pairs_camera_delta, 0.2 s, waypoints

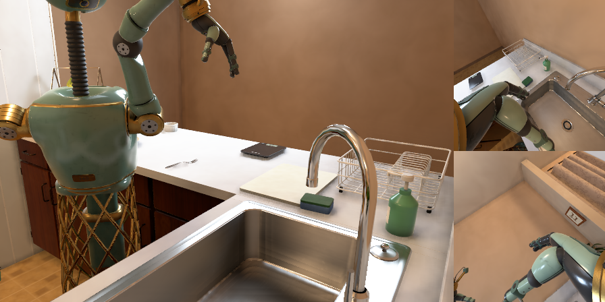R -459 -148 614, 94 -24 24, 21 -13 -97, 81, tips 13 -10 103, 18 89 104, 3 90 105. L -14 -192 777, 7 97 -22, -66 -12 -74, 81, tips 13 10 103, 18 -89 104, 3 -89 105. Camera 1405, 1 -96 -28

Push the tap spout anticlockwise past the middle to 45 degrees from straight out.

R: position x=+2 y=+0 z=-1 rotation rx=-0.1 ry=+0.0 rz=+0.1 | L: position x=+44 y=+28 z=-6 rotation rx=+1.9 ry=+4.5 rz=-2.8
